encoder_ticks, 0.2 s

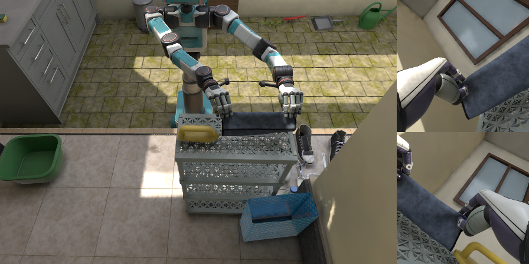R joints 103 -19 -80 17 -3 -15 85, 832 194 790, 82 31 -48, 45 18 87, 2, tips 16 43 118, 22 60 122, 4 60 121, -12 56 120, -27 58 108. L joints 86 42 -47 53 56 -16 3, 834 411 788, 87 -1 -49, -49 1 -87, 2, tips 16 -42 118, 22 -59 122, 4 -58 122, -13 -55 120, -28 -56 107. Torso joints 343. Camera 1451 116 1580, -57 -3 -82, -2 100 -3
3218,1833,1140,2241,2012,1876,3017,2,16,43,118,22,60,122,4,60,121,-12,56,120,-27,58,108,3030,2527,1515,2648,2691,1865,2086,2,16,-42,118,22,-59,122,4,-58,122,-13,-55,120,-28,-56,107,343

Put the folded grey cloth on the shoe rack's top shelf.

3210,1850,1131,2280,2141,1841,2902,0,17,50,115,21,50,119,4,59,121,-12,57,120,-27,58,108,3023,2533,1511,2659,2688,1823,2098,0,17,-49,115,21,-50,119,4,-56,121,-13,-54,120,-28,-56,107,343
